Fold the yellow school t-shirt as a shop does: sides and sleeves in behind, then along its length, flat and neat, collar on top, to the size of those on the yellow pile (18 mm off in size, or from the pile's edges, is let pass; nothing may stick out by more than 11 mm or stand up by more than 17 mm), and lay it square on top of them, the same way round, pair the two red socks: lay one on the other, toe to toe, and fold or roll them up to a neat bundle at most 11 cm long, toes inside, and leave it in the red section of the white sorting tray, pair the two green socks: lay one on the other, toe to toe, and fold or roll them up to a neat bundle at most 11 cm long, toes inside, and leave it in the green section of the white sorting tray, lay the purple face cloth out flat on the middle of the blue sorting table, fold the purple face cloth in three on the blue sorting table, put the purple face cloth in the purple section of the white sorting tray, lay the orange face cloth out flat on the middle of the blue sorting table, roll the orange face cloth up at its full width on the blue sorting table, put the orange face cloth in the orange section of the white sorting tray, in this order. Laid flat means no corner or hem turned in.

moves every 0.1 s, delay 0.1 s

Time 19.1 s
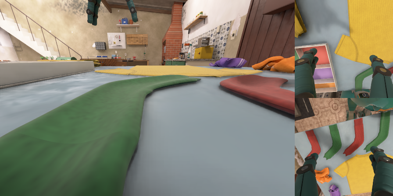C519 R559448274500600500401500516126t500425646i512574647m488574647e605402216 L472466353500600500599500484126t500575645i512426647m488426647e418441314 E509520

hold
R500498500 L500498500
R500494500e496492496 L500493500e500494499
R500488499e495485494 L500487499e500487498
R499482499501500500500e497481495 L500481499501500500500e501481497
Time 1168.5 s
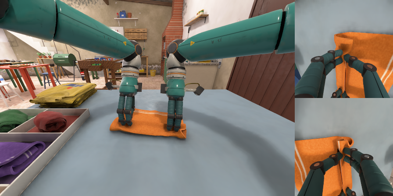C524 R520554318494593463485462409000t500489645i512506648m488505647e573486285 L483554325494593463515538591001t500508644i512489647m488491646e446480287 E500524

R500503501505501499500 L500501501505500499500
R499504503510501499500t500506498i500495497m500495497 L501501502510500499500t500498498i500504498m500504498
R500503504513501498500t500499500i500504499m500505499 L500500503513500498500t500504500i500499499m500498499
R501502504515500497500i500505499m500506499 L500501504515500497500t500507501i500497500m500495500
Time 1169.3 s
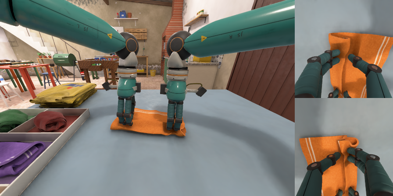C524 R521555322499600492483492402017t500483645i512517647m488517646e581482283 L484555329498600492516508598021t500520646i512482646m488481646e431473288 E500524

R501498508510500498500t500490500i500515499m500515499 L501498508510500498500t500508500i500491500m500492500
R501498508510500498500t500497500i500510499 L501498507509500498500t500505500i500496500m500497500
R501498507508500499500t500495500i500510499m500511500 L501498507508500499500t500506500i500496500m500496500
R500499506507500499500m500506500 L501498506507500499500t500503500
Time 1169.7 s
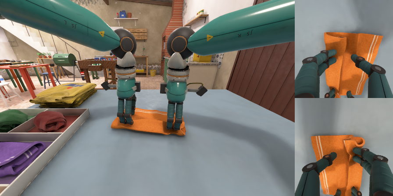C524 R522554326501600508483508402042t500473646i512532646m488533646e583480283 L485553332501600508516492598037t500528645i512473646m488473646e426470287 E500524

Ri500503500 L501500504m500499500
R500500501i500500501m500499501
Ri500498501m500497501
Ri500496501m500496501
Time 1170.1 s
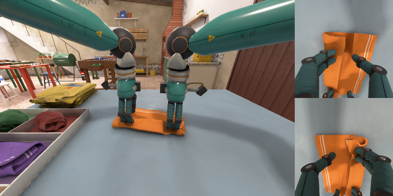C524 R522553327502599512483512402047t500471646i512535646m488535646e584480283 L485553333502599512516488598040t500529645i512472646m488472646e425470287 E500524

Ri500495501m500495501
Ri500495501m500495501
Ri500495500m500495500
Ri500496500m500495500
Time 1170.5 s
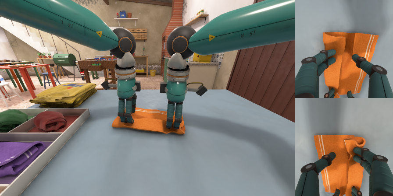C524 R522553327502599512483512402042t500471646i512530647m488530647e584480283 L485553333502599512516488598040t500529645i512472646m488472646e425470287 E500524

Ri500496500
hold
hold
R500500500 Lt500501500i500499500m500499500
R500498498496500501500t500497500i500503500m500503500 L500497501496500501500
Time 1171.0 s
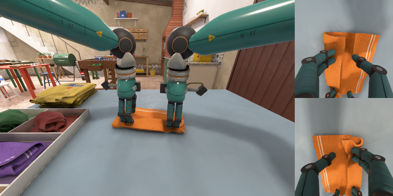C524 R522553327502599512483512402039t500471646i512526647m488527647e583480283 L485553333502599512516488598040t500529645i512472646m488472646e425470287 E500524

R500495497491500502500i500504500m500504500 L500494500491500501500t500504500i500496500m500496500
R499493496487500502500t500496500i500506500m500506500 L500493497488500502500i500496500
R499493494486500502500 L499495493488501502500t500504500i500496500m500496500
R498496490488500502500t500494500i500507500m500507500 L499497490490501501500t500507500i500492500m500492500
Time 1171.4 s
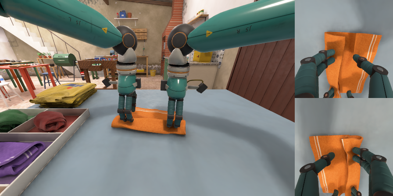C524 R521551325499600497483497401046t500468646i512531647m488531647e581480284 L484551332500600499516501599047t500533645i512469647m488469646e430471288 E500524

R498501488492500501500t500497500i500504500m500503500 L498500488494500501500t500504500i500496500m500496500
R498506489498500500500t500494500i500506500m500506500 L498505489499499501500t500508500i500492500m500492500
R499509491503500500500 L498509490503500500500i500494500
R499510493507500499500 L499511493506500499500
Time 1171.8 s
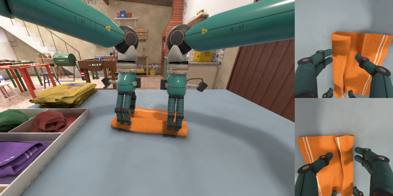C524 R521552320498599489483489402057t500462646i512537647m488537647e582481283 L484552328498600493517508598060t500539645i512462647m488462647e428471288 E500524

R499509495509500499500t500499500m500501500 L500510495507500499500
R500508497507500499500 L499507497506500499500
R501506498505500499500 L499504498505500499500
hold
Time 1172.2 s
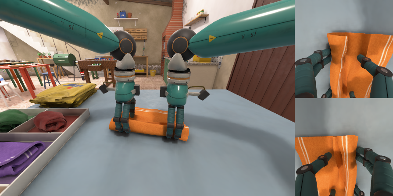C524 R520556319500600500483500401061t500460646i512538647m488538647e584482282 L483556326500600502517498599066t500542645i512459647m488459646e424471287 E500524

L500501500
hold
hold
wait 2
R499499500507500499500t500499500m500501500 L499499498504500499500t500497500i500503500m500503500e494493499
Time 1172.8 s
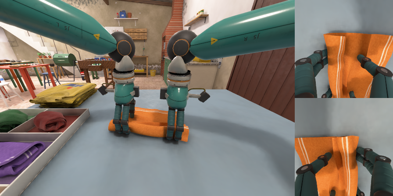C524 R521556318500600501483501401061t500460646i512538647m488538647e584482282 L483556326500600503517497599066t500542645i512459647m488459646e424471287 E500524

R499497499514500498500t500504500i500496500m500496500 L499498496508500498500e489490497
R498496496514500498500t500503500i500497500m500497500 L498497494507500498500t500497500i500503500m500503500
R498496494510500498500t500503500i500497500m500497500 L498498494504500499500t500491500i500509500m500509500
R499500493503500499500t500505500i500495500m500495500 L499501494499500500500t500498500i500501500m500501500
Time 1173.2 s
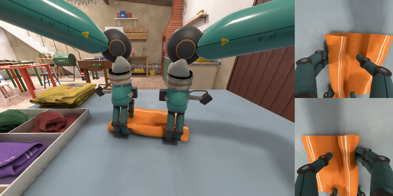C524 R520555318503598519484519403056t500463646i512536647m488536647e587480282 L483555324503599512517488598058t500538646i512463647m488463647e420468286 E500524

R500501494497500500500t500509500i500491500m500491500 L500502495494500501500t500495500i500504500m500504500
R500502495491500501500t500502500i500498500m500498500 L500502495493500501500t500494500i500506500m500506500
R499503495488500502500t500506499i500495499m500495499 L499501495493500501500t500488500i500512500m500512500
R498502495488500502500t500508498i500494498m500494498 L499499495494500501500t500488500i500512500m500512500
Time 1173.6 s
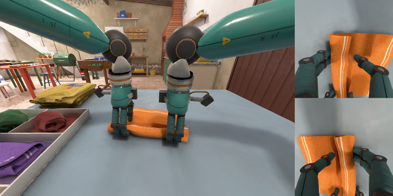C524 R520556315502600509483509402045t500469645i512531647m488531647e586481282 L482556321501600503517496599043t500530646i512470647m488470647e421469286 E500524

R499501495490500502500 L500499495495500501500t500488500i500512500m500512500
R499499495493500502500i500495499m500495499 L500499496496500501500t500498500i500505500m500505500
R499499496495500501500t500503500i500496500m500496500 L500500496497500500500t500496499i500503499m500503499
R499499496497500500500t500503500 L499500495498500500500t500492497i500505498m500505498
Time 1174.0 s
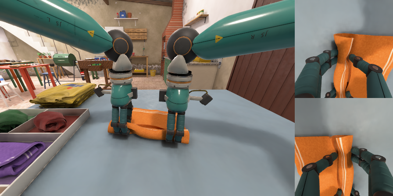C524 R519556313499600498483498401030t500476644i512524645m488524645e585482282 L482556319500600497517503599025t500522646i512480647m488480646e422470286 E500524

R499500496498500500500t500503500i500497500m500497500 L498500495
R499500496t500503500i500497500m500497500 L499500496499500500500
R500501497t500503500i500497500m500497500 L500500497t500497500
Rt500503500i500497500m500497500 Li500502500m500502500
